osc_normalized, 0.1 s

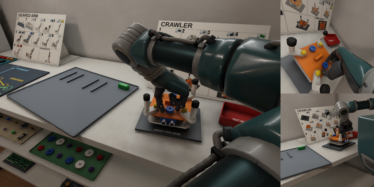R 517 -23 82, 1 0 -100, 77 -63 0, 17, tips 16 25 124, 15 69 125, 6 44 69, -10 40 62, -22 40 55. Camera 171 -230 377, 62 59 -53, 68 -73 -1

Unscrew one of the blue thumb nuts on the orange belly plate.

[0.000, 0.001, 0.000, 0.000, 0.000, 0.000, 0.64, 0.000, 0.000, 0.000, 0.000, 0.000, 0.000, 0.000, 0.000, 0.000, 0.000, -0.001, 0.010, 0.000, 0.000, 0.000]
